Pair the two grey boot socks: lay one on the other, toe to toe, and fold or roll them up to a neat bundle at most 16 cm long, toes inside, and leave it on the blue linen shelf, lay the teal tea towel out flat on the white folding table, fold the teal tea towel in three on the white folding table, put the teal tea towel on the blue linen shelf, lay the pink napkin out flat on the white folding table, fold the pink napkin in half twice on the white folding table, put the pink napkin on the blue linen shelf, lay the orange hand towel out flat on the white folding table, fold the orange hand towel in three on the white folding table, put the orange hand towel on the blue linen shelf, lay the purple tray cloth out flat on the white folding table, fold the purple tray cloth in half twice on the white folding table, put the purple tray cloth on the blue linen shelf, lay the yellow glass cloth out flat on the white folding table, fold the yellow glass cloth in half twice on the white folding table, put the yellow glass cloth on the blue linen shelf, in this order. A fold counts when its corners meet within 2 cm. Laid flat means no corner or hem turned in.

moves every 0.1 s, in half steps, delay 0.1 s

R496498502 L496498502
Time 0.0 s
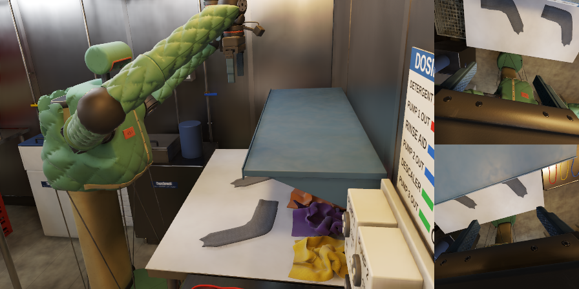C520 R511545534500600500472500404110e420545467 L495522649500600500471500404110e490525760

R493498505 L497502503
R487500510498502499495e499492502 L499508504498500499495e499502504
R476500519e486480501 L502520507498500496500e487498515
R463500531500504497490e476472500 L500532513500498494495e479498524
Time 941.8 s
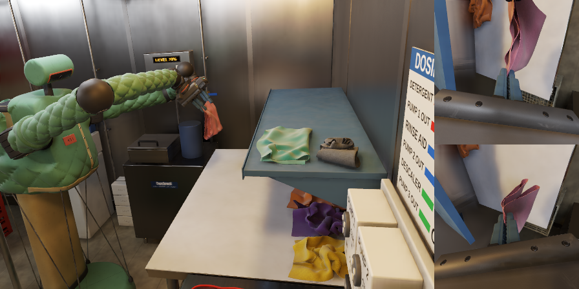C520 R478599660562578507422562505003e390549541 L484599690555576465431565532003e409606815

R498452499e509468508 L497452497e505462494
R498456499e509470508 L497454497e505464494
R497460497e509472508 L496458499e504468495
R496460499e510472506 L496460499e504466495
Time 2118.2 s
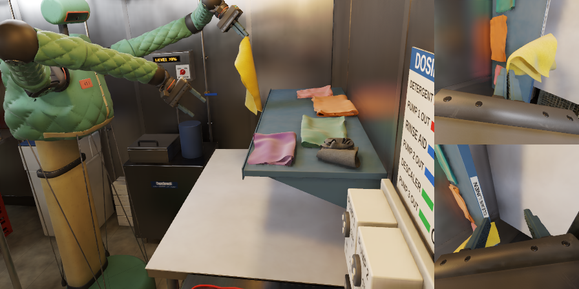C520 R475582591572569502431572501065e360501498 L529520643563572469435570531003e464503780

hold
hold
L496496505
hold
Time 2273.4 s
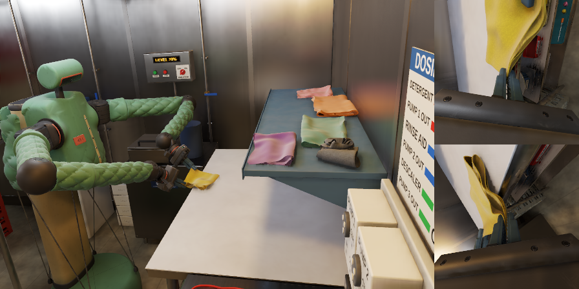C520 R448682628562562549452579462005e347602504 L459675655568563462445577530004e441623798

hold
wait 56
R499496502498502499503
R500494503498502499508e512494505
hold
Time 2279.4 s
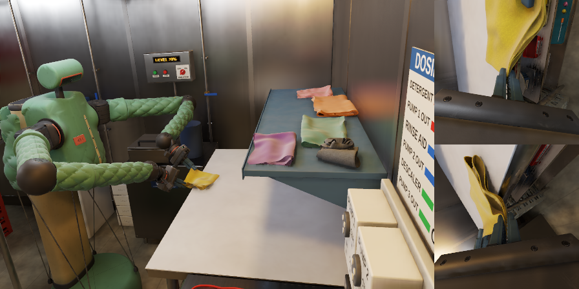C520 R448682628562561549452579462007e347603504 L459675655568563462445577530004e441623798

R499494504
hold
hold
hold
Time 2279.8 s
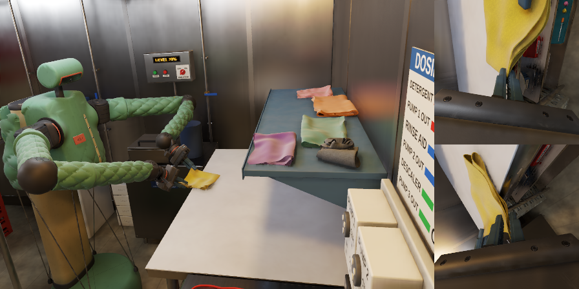C520 R449682628562562548452579462013e347602505 L459675655568563462445577530004e441623798

hold
R497496500
hold
R497496497
R495496496
R495496496
R497498497
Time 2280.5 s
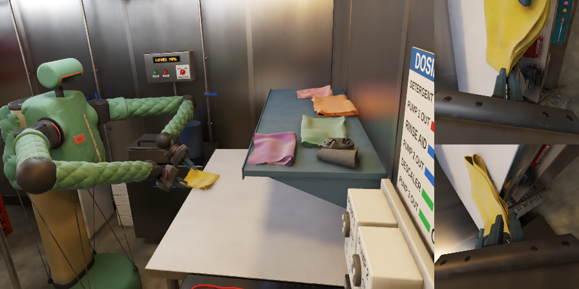C520 R448681627562562548452579462013e347602504 L459675655568563462445578530004e441623798

R496498499
hold
hold
hold
R502496501500500500506
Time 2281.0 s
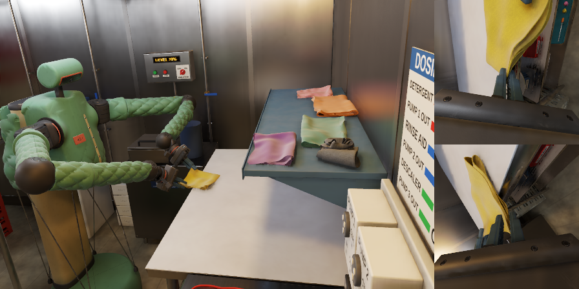C520 R448681627562562548452579462013e346602504 L459675655568563462445578530004e441623798

R503492503500500500521
R505492504
R505492504500498500520
R507492504
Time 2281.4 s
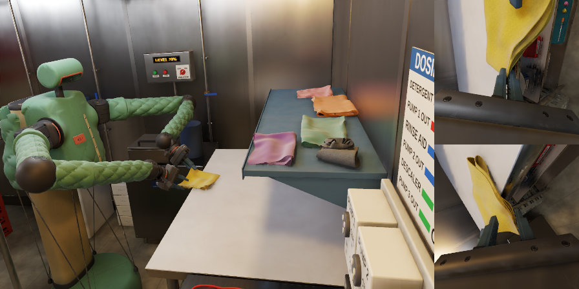C520 R449680627562562548452579462045e346601504 L459675655568563462445578530004e441623798

R510492503500500500516
R513496503
R513498503500500500517
R513500503
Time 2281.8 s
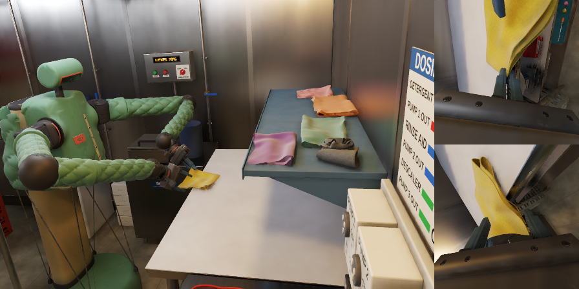C520 R452680628562562549452579462077e348599505 L459675655568563462445578530004e441623798

R513502503500500500512
R513502503
R513502503500500500507
R512504505
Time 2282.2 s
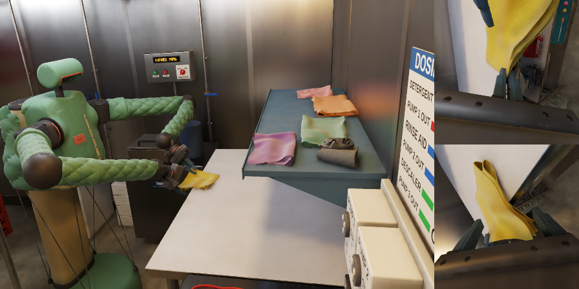C520 R455680628562562549452579462102e351599507 L459675655568563462445577530004e441623798

R510506503500500500505
R507510504e521502513
R506512505
R506510505
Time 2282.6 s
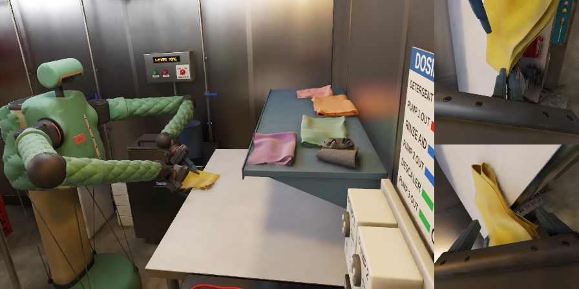C520 R457683629562562549452579462107e353600508 L459675655568563462445578530004e441623798

R505506507
R503504508
R502504510
R504504511
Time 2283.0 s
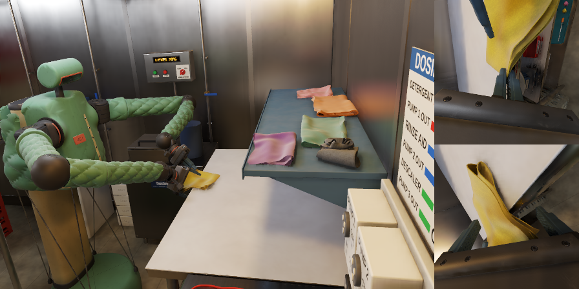C520 R459685630562562549452579462107e355602509 L459675655568563462445578530004e441623798

R504504514
R502502513
R501502511
R501500508
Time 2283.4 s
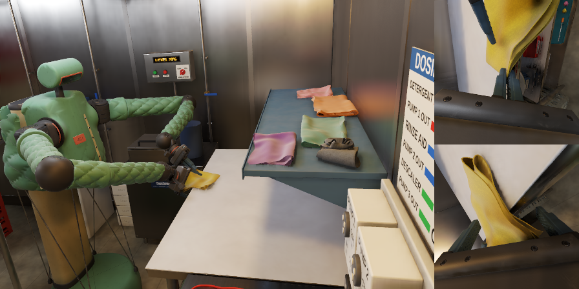C520 R460686633562562549452579461107e358604511 L459675655568563462445577530004e441623798

R500500506
hold
R499498502
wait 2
R497496500
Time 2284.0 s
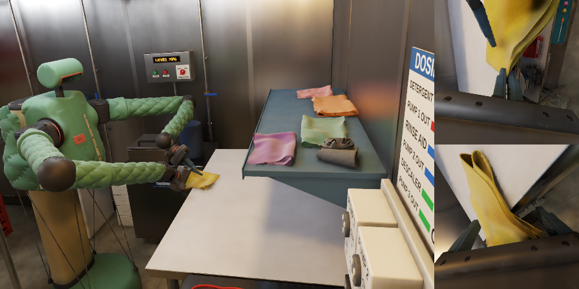C520 R460686634562562549452579462107e359605511 L459675655568563462445578530004e441623798

R496494502
R495490503
R495488503
R493486502
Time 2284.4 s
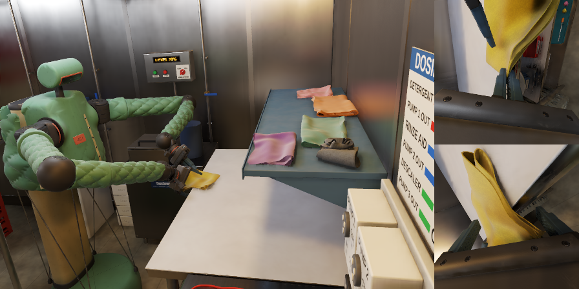C520 R460685634562562549452579462107e359604511 L459675655568563462445578530004e441623798

R493486502
R492486503
R492486503500500500496
R492488501
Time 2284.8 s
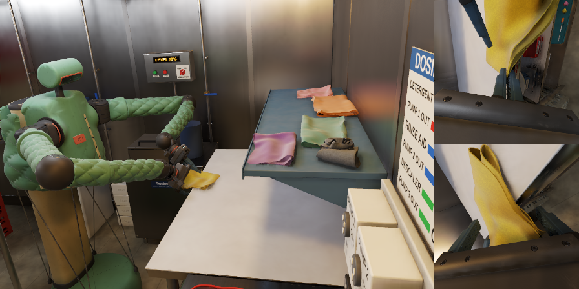C520 R459683635562562549452579462107e358603511 L459675655568563462445578530004e441623798

R492488501500500500493
R492490501e506488505
R490490502500500500495
R490490502
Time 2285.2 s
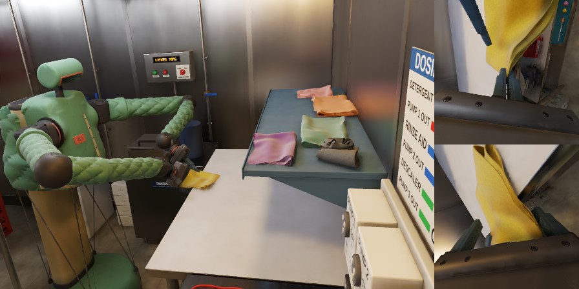C520 R457681634562562549452579462095e357601511 L459675655568563462445578530004e441623798

R492488501500500500495
R492490501
R490490499500500500495
R490492499
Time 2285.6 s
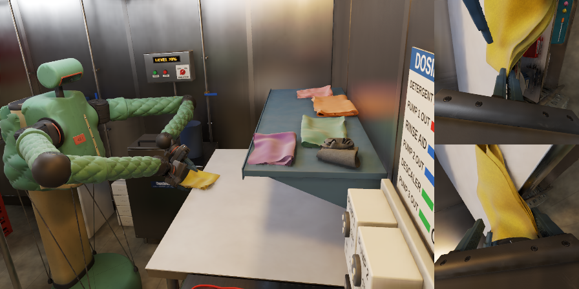C520 R456679635562562549451579462085e356600510 L459675655568563462445578530004e441623798

R490494499500500500494
R491494498
R491494498500500500493
R493494499
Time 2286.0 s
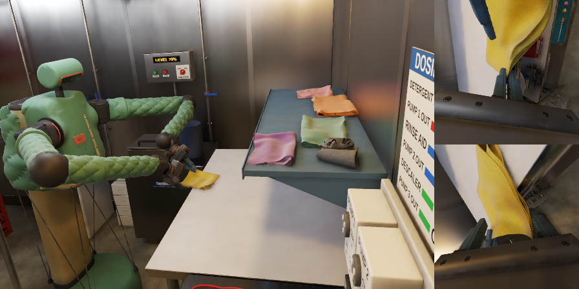C520 R454678634562562549451579462073e355599509 L459675655568563462445578530004e441623798

R493494499500500500495
hold
R493496499
hold
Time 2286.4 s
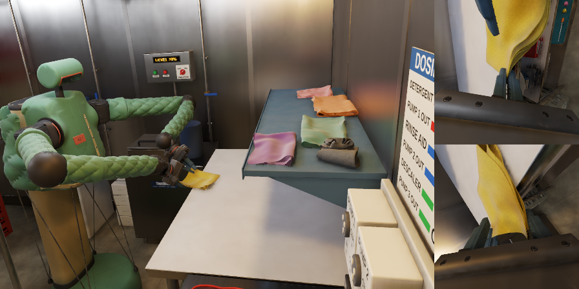C520 R453678634562562549451579462067e354599509 L459675655568563462445578530004e441623798

hold
R496496502
R496496502498500499503
hold
hold
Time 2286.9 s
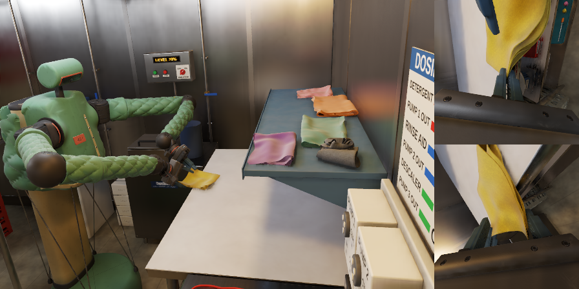C520 R453677634562562549452579461067e353599508 L459675655568563462445578530004e441623798

R497498500500500500495
hold
hold
R499496502
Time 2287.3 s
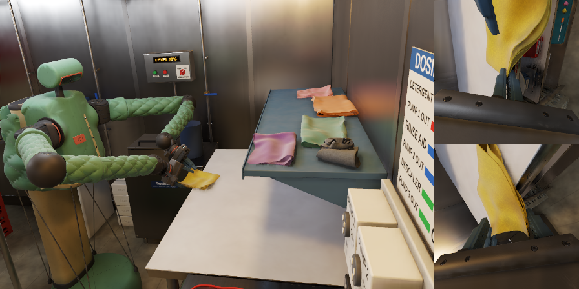C520 R453678633562562548452579461066e353599508 L459675655568563462445578530004e441623798

hold
hold
R496498499500500500495
R494498498500500500486
R495498496
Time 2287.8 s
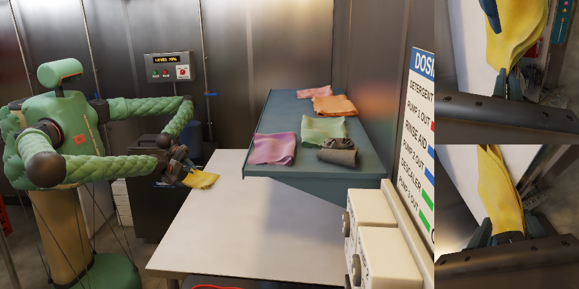C520 R453677633562562548452579461060e353599508 L459675655568563462445578530004e441623798

R495496496501500498492
R493496496
R493498496502500501493
R494500498
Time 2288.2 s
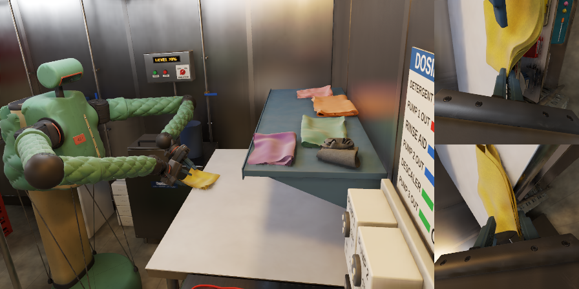C520 R452677632562561549452579462043e351600507 L459675655568563462445578530004e441623798

R496500499500500500493
hold
R494498500500500500495
hold
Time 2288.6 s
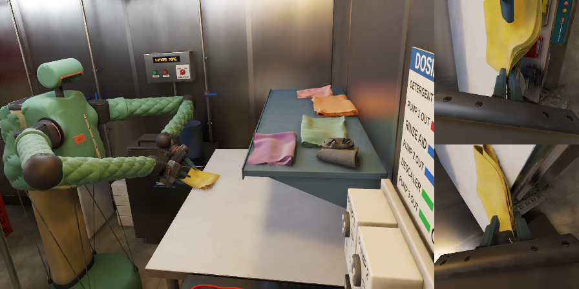C520 R451678632562562549452579462029e351600507 L459675655568563462445578530004e441623798

R494498500500500500495
R496498499
R496500499500500500496
R494500500
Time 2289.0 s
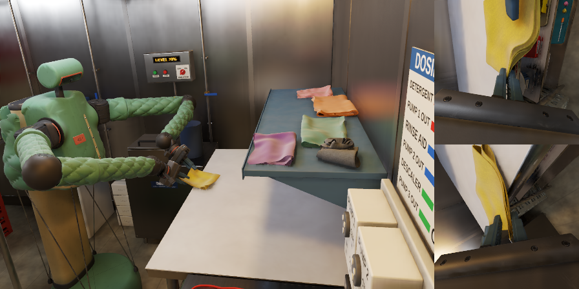C520 R450678632562562549451579462020e350600506 L459675655568563462445578530004e441623798

R494500500500500500497e507494504
hold
R496498502498500499496
R494500500
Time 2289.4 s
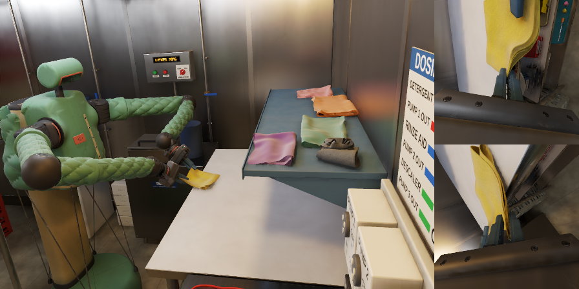C520 R450678631562562549451579462013e350599506 L459675655568563462445578530004e441623798

R494498500500500500497
R497498500
R497500500
hold
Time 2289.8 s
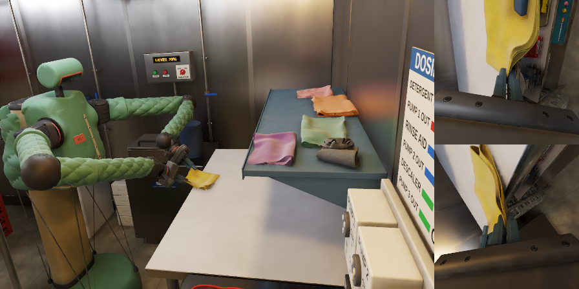C520 R449679631562562549451579462005e350600506 L459675655568563462445578530004e441623798

hold
R497498500
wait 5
R499496502 L499496502
R500494500 L499494502
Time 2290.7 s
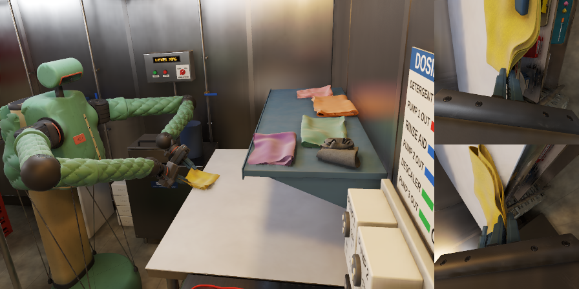C520 R449679631562562549452579462005e349600506 L459675655568563462445577530004e441623798

R503488500500500503500 L499490502500498500500
R503484500499500504500 L500486500502496501500
R503482497499500504500 L502482501
R505478497500500506500 L502480501502496501500
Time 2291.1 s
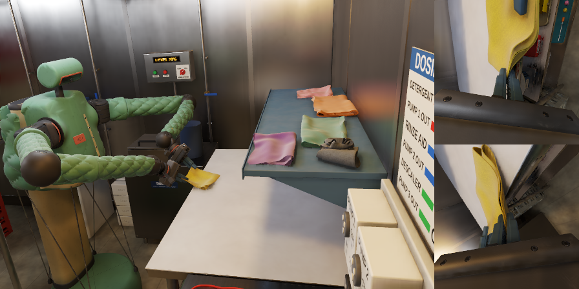C520 R450677631560563549450578462005e350597507 L459674655568564464444577530004e441622798

R504476498500500506500 L502478501
R504476498499500507500 L502476501500496503500
R504478498499500507500e517444523 L502478501500496503500
R506478500500500506500 L502478501502496501500
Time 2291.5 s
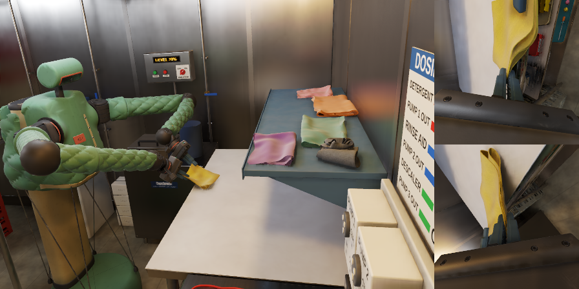C520 R452672630557565549446575462005e351588509 L460669655568565466442576529004e442620797

R506478500500500506500 L503478503502496501500
R505480497500500506500 L504476501500496503500
R506478500500498506500 L504478501500494503500
R509478502502498507500e516458524 L504480501502494501500
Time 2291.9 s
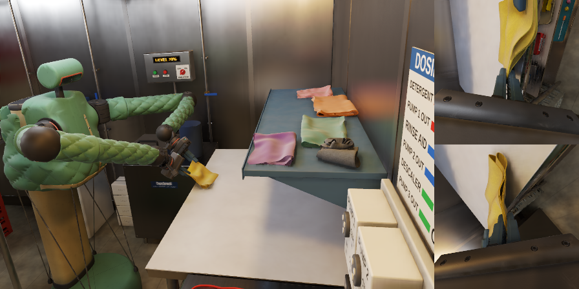C520 R453668629555567550444574462005e352578512 L461665655568566468440575528004e442617796

R510476501502500507500 L504478501502496501500e505486491
R508476499502500507500e514468520 L504476501500496503500
R508474499500500506500 L504474501500494503500
R509478502503500505500e514482514 L504476501502494501500
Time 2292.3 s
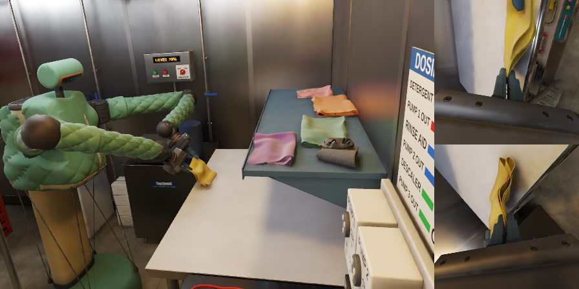C520 R456663629551569551440571463005e353570515 L463661655568568471437574526004e443614795

R510476501503500505500e511496509 L507474501502494501500
R510476501503500505500 L509474502500494503500
R510476501503500505500 L507474504500496503500
R510474501503500505500 L507474504502496501500
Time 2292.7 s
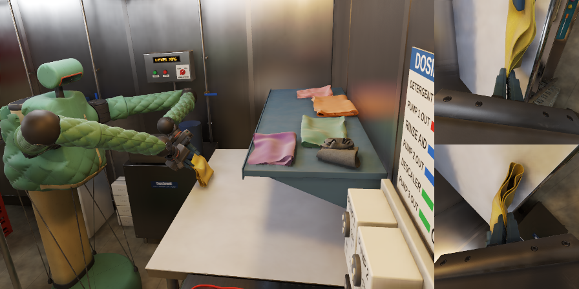C520 R459659629548570553438570465005e353567516 L465656656568569474435572524004e444611794

R507474501502500504500 L507474504502496501500
R508472499502500504500 L507470504500496500500
R510472501503500505500 L509470505500494500500
R510474503503500505500 L510472506
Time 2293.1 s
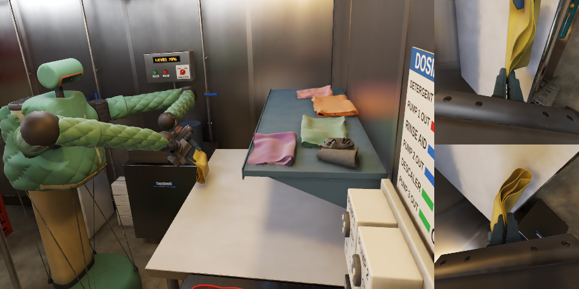C520 R461654629545571555435568466005e353568516 L467651656568569476434572522004e443608794

R512472505505500504500 L510474506502496501500
R513470506505500504500e514522502 L509474508500496503500
R512472505503500505500 L509472505500496500500
R510470506503500505500 L509470505500496500500e501486496
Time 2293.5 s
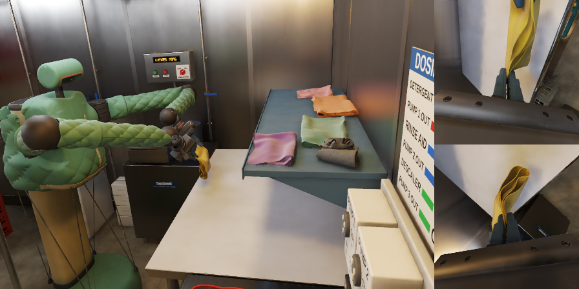C520 R464648630542570557433567468005e353570515 L469645657568570479433571521004e443606794

R509472505 L508472506500496500500
R510470506503500503500 L509472508500496500500
R510472506 L509472508
R510472506502500501500e518506507 L510472506502498501500
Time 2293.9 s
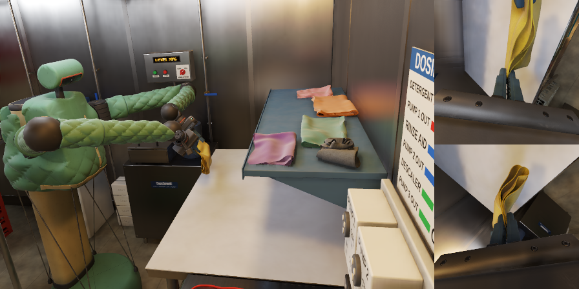C520 R467642631540570559431566469005e354572515 L472640658568570480432571519004e443603795

R508472506502502501500 L508470506
R509470505502502501500 L506470508500498500500
R508470506 L508470509
R511468509502500501500 L511468509500498500500
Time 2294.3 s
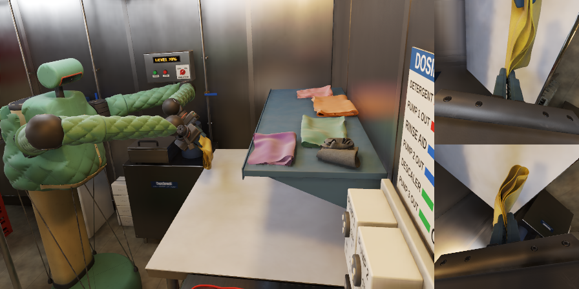C520 R470637633540570560430565470005e355570516 L474634660568571481432571519004e442600796

R511468512 L511466512500498500500
R511468512 L511466512
R508468509e518498513 L508468512
R506470508502502501500 L504472511500498500500
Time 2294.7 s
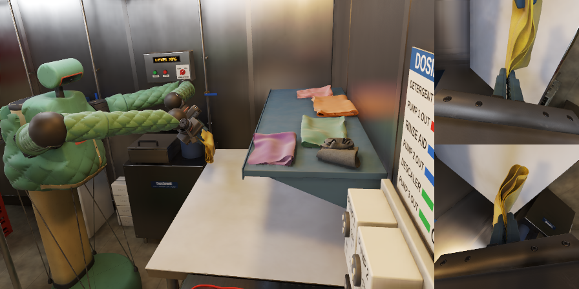C520 R473630635539569560430565471005e357569518 L477628662568571481432571518004e441597798

R506474508 L505474510
R506478508 L508476506
R503484505 L505484504
R500490503 L502490504
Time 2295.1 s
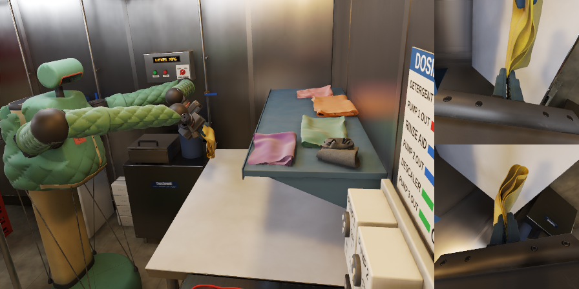C520 R474626637539569560429565472005e359567520 L479623664568571482432571518004e440595799

hold
hold
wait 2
L498496499
R498494499 L498494499
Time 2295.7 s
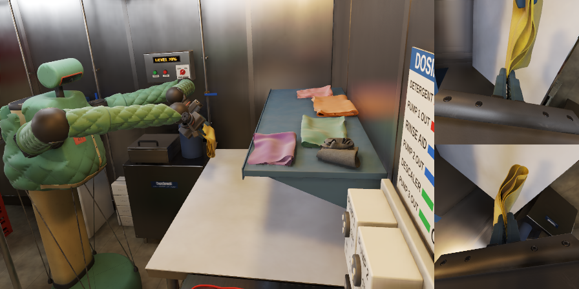C520 R475625637539569560430565472005e359567520 L479622664568571482432571518004e440595800

R498486499e510500503 L497486500e502490494
R496478499e510490503 L497478500e502480494
R496468499e510482503 L496468502e502476494
R496462499e512478505 L496462502e504474493
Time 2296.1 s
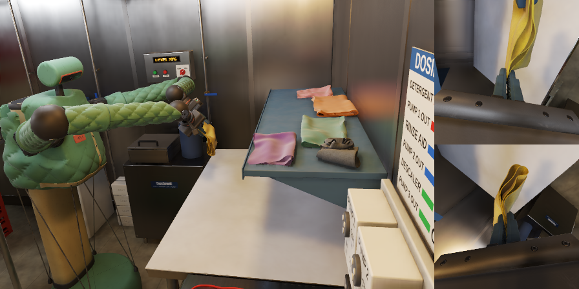C520 R475622637539569560430565472005e359564520 L479619664568571482432571518004e440592800

R497456500e513476503 L497456500e504468493
R497448500e512472502 L498448499e505462491
R498450499e510470503 L498450499e505462491
R497456497e510472503 L497454500e504466493
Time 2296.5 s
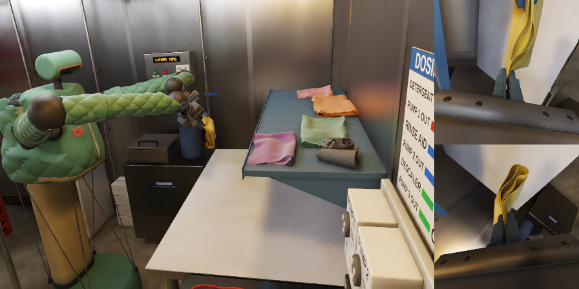C520 R475612637540569560430565472005e359556520 L479610664568571482432571518004e440584800

R496462499e513476503 L497462500e505470494
R497458500e513472503 L497458500e505466494
R498454499e513470503 L497454500e504462493
R497452500e513470503 L497452500e504462493
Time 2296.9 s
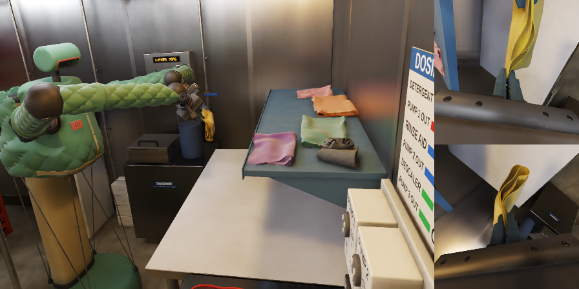C520 R475604637539569560430565472005e358547520 L479601664568571482432571518004e440575800

R496454499e513470503 L497454500e504464493
R496454499e512468505 L497452500e504464493
R496460499e513474503 L497458500e504468493
R497458500e513474503 L497456500e504466493
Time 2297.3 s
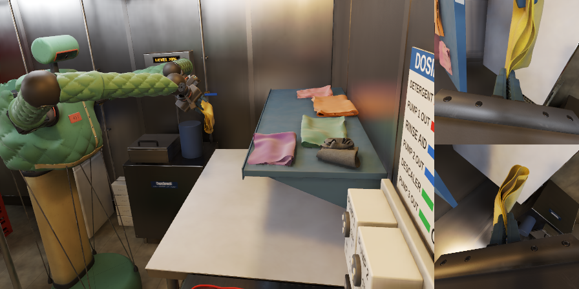C520 R475594637539569560430565472005e358538520 L479591664568571482432571518004e440565800

R498456499e513474503 L497458500e504466493
R498456499e513472503 L497458500e504466493
R496456499e513472503 L496456499e504466493
R496456499e513472503 L496454499e504466493
